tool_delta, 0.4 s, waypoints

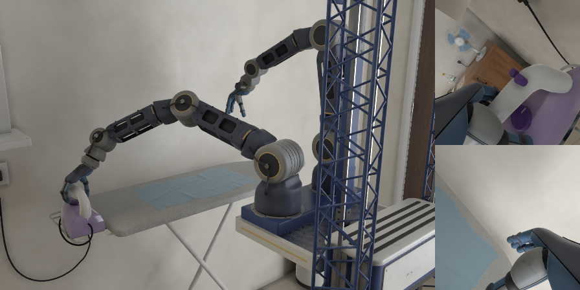R 72 303 1676, 0 100 0, -62 0 79, 81, tips 13 -10 103, 18 89 104, 3 90 105, -11 90 102. L -491 535 1355, -1 100 0, 79 0 62, 55, tips 13 -5 104, 18 -73 105, 4 -72 105, -10 -72 102. Camera 1498, 0 25 97, 100 0 0

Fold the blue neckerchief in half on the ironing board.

R500500500500500500500 L500500487500500500501t500500500i500500500m500499500r500499500
